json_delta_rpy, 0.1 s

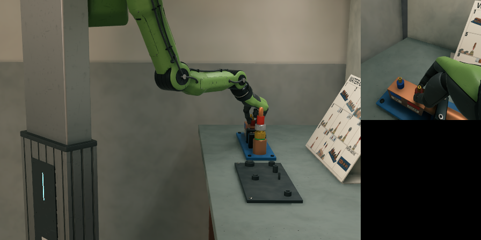R 612 -178 81, 24 36 -90, 82 -58 -2, 4, tips 16 33 124, 16 58 126, 7 45 63, -10 43 56. Base. Camera -1082 -1558 560, 68 71 -22, 72 -69 1

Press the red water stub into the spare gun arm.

{"arm": {"position": {"x": -0.4, "y": 0.0, "z": -2.3}, "grip": 0.00}}
